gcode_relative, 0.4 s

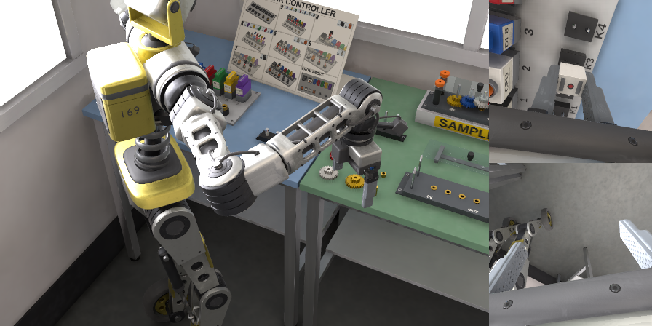R 290 -475 352, 0 0 -100, 0 -100 0, 110. L 166 430 73, 0 0 -100, -77 -63 0, 27. Base. Camera -230 -1254 1232, 26 70 -67, 92 -38 -4

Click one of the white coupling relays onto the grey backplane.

T2 G91 G1 X-0.8 Y-0.5 Z-3.2 A0.2 B0.1 C-0.3 S0.4
